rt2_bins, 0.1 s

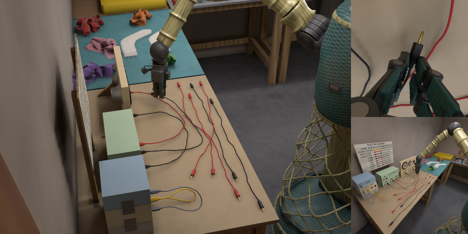R 609 -651 67, 2 -5 -100, -83 -56 1, 13. Base. Camera 1555 804 1193, -47 -66 -59, -80 60 -3

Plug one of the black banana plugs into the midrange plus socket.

0 136 126 125 128 127 149 255 128 128 128
